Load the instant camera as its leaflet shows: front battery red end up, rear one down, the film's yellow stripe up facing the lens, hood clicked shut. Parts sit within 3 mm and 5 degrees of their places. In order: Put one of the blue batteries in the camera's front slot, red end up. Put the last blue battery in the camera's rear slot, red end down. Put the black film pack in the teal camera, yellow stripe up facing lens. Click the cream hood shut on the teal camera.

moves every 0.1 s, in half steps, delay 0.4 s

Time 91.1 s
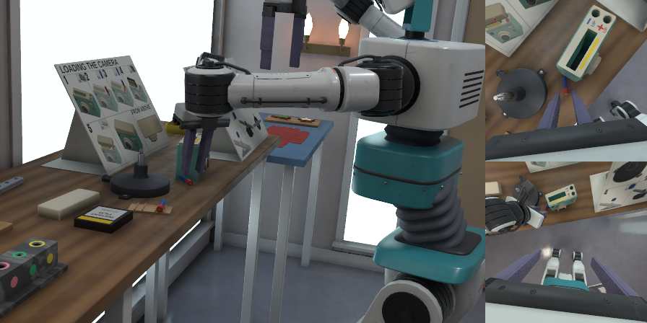C514 R525536609500600500555500583128e574495660 L476603598487597520583500555029e488540509

hold
L500502500
L502500500500500502495
hold
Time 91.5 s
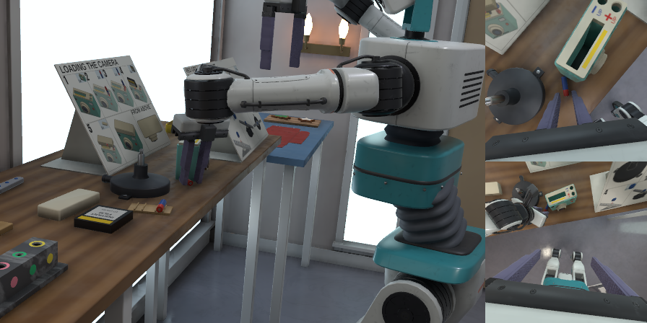C514 R525536609500600500555500583128e574495660 L475608598487597520583500555029e488542510

L500500500500500500500
L498500500500500500495
hold
L500500500500500500495
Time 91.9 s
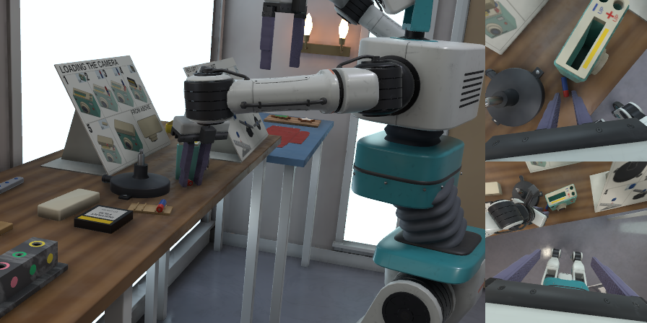C514 R525536609500600500555500583128e574495660 L475609599486597520583500555029e488542510

hold
L500500500500500500496
hold
L500500500500500500496
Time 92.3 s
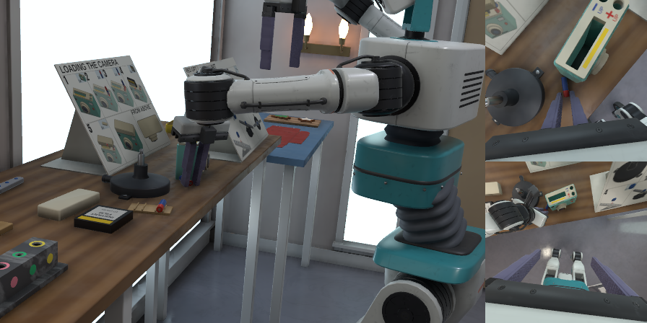C514 R525536609500600500555500583128e574495660 L475609599486597520583500555019e488542510

hold
L500500500500500500505
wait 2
L504486496
L508472493500498498500
L509460489499492490500
L513456487497488482500
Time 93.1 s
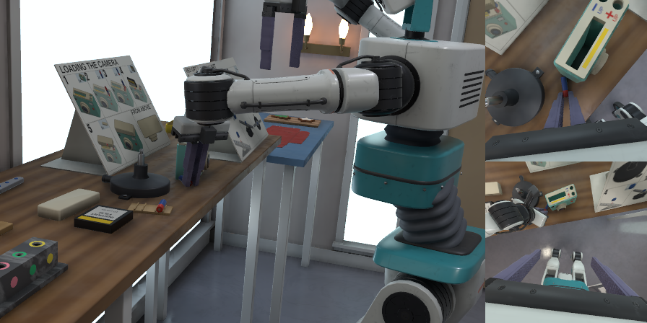C514 R525536609500600500555500583128e574495660 L475609599486597520583500555013e488542510

L515454487496484474500
L517454489496480470500
L517452487496478470500
L517454487494476470500
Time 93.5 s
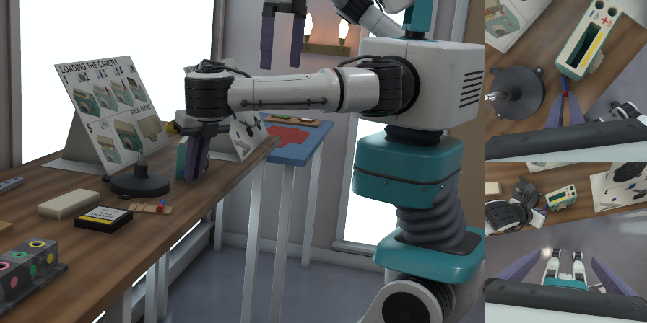C514 R525536609500600500555500583128e574495660 L477604597489597520582498557013e488540509

L515452489494476470500
L515454489496478470500e498482504
L514454493496476470500
L510454501496476470500
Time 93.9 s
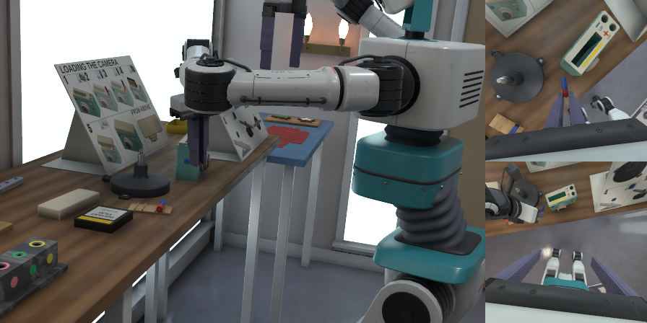C514 R525536609500600500555500583128e574495660 L480594594507598517571484569013e488537509

L507458516496476472500
L502464528496476472500
L497468536496476472500
L495474540496474472500
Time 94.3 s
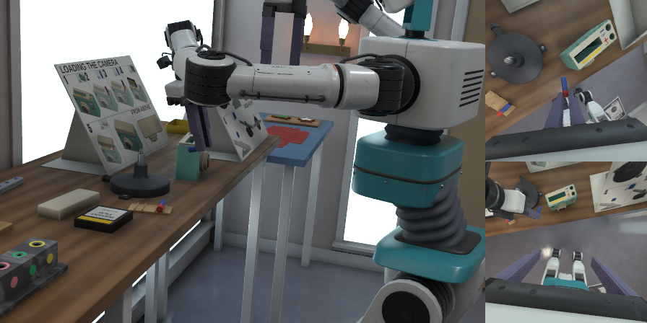C514 R525535609500600500555500583128e573494660 L483583592526595516552472581013e488533511

L495478540498474474500
L495480542498474474500
L493480543498474474500
L493482543498474474500
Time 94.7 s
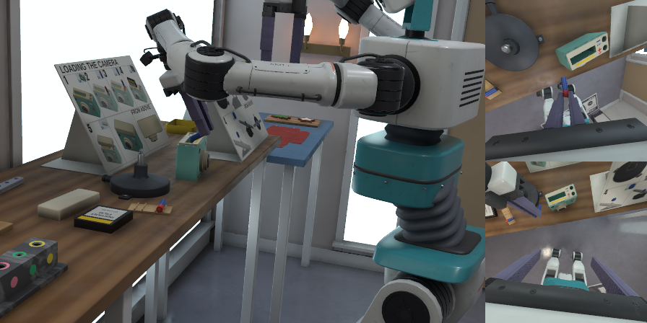C514 R525536609500600500555500583128e573495660 L484575597543588519529466590013e487532518

L493484543500474474500
L491484543500472474500
L491484543500472474500
L491486545500474474500
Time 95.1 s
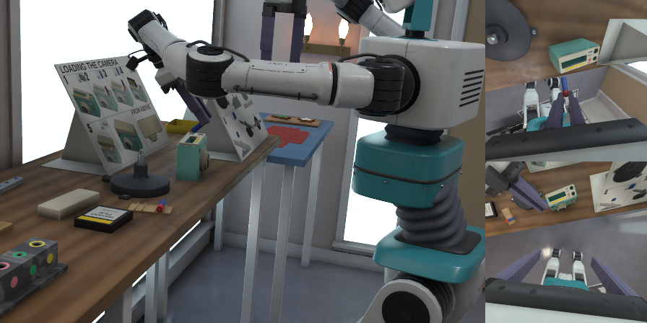C514 R525536609500600500555500583128e573495660 L483570607556578527503465594013e487533527

L491486545500474474500
L491486545500472474500
L491486543502472474500
L489486543502474472500
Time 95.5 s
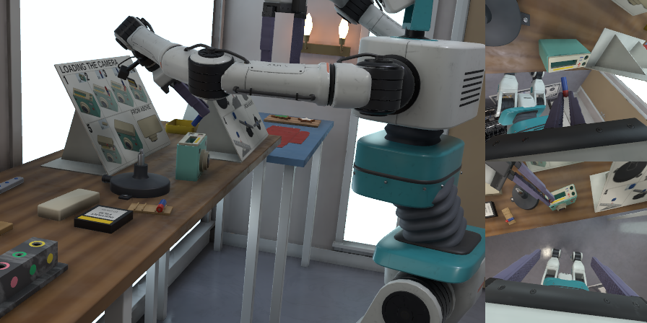C514 R525536609500600500555500583128e573495660 L481566616564566539477468592013e487534534

L489488543502474472500
L491494545502472474500
L493500541502472474500
L497508536502474474500
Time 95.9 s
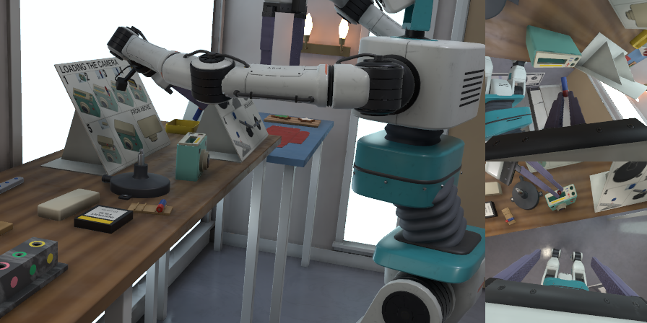C514 R525536609500600500555500583128e573495660 L479563626567553553453475585013e488537539

L500518530502474474500
L501526520502474474500
L501534510503482480500
L500538504503490490500
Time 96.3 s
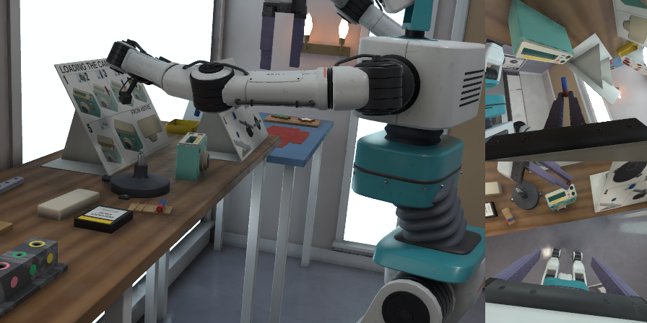C514 R525536609500600500555500583128e573495660 L477562636564536568431488571013e488544538

L500530502
L500522500
hold
L502506500
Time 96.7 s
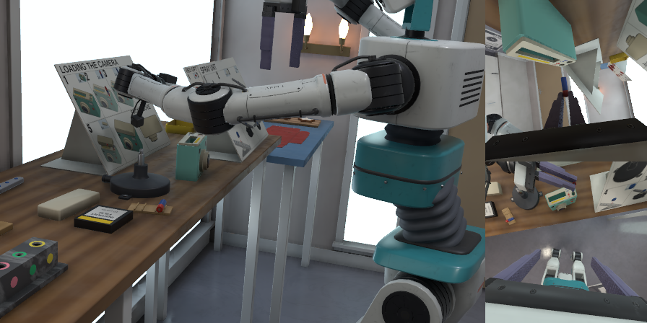C514 R525536609500600500555500583128e573495660 L478567640558526578420500560013e489552532

hold
hold
hold
L500504502500500498500
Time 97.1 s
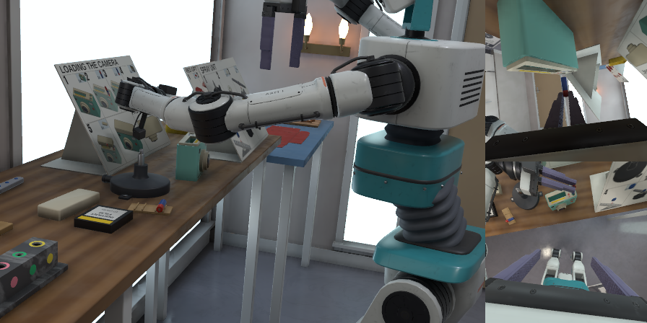C514 R525536609500600500555500583128e573495660 L478572640557524579419500558013e490555531

L502506502
L502510500
L500510500
L500510500e498498498
L500510500
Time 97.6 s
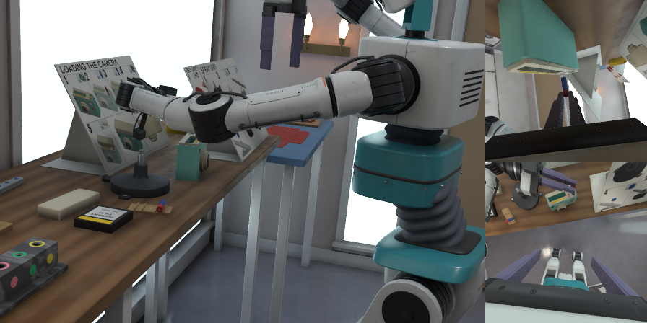C514 R525536609500600500555500583128e573495660 L478573640557524579419501558013e490555531

L500506500
hold
hold
hold
